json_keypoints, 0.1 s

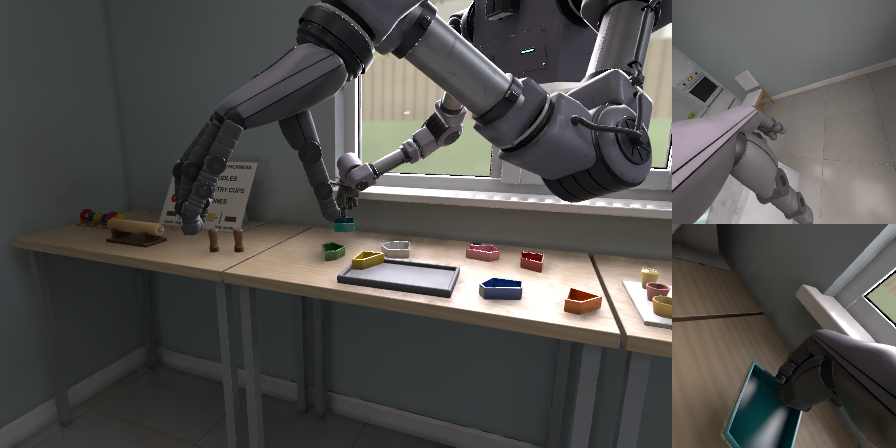R 254 -679 89, 0 0 -100, -15 -99 1, 0, tips 15 40 124, 21 54 125, 5 53 125, -12 42 56, -28 40 51. L 593 425 352, 0 0 -100, -100 0 0, 96, tips 15 12 123, 26 -105 124, 5 -106 125, -16 -106 122, -40 -102 103. Base. Camera 614 804 429, -21 -95 -23, -98 22 -1
{"right": {"points": [254.5, -678.3, 208.6, 255.6, -668.9, 88.6, 252.6, -688.7, 88.7], "thumb": [15.0, 40.1, 123.9], "index": [21.0, 53.8, 125.4], "middle": [5.0, 52.6, 124.8], "ring": [-11.7, 42.0, 55.9], "little": [-27.6, 39.6, 50.9]}, "left": {"points": [592.6, 424.7, 472.3, 534.6, 424.7, 352.3, 650.6, 424.6, 352.3], "thumb": [15.0, 12.0, 123.1], "index": [25.9, -105.4, 124.4], "middle": [5.0, -106.2, 125.3], "ring": [-16.1, -106.3, 121.7], "little": [-39.7, -102.0, 103.2]}, "base": [0.0, 0.0, 0.000]}

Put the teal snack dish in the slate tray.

{"right": {"points": [257.8, -654.5, 211.2, 257.6, -644.3, 91.3, 257.6, -664.3, 91.2], "thumb": [18.3, 65.7, 111.6], "index": [20.1, 40.2, 119.0], "middle": [5.0, 40.4, 118.0], "ring": [-11.5, 41.6, 56.6], "little": [-27.3, 39.3, 51.6]}, "left": {"points": [592.9, 424.7, 472.4, 534.9, 424.8, 352.4, 650.9, 424.7, 352.3]}, "base": [-0.2, 0.1, 0.000]}
